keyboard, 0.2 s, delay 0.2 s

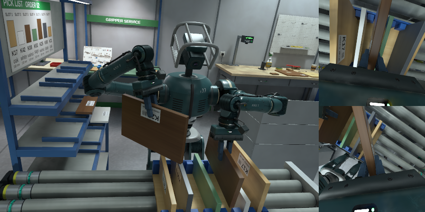R 2 324 749, 24 95 -18, -62 0 -79, 18. L 285 474 724, 2 98 -20, -99 0 -12, 18. Base. Camera 1580, 3 37 93, 100 -8 0

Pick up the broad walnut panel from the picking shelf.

R> x10 L> f11 s2 x10
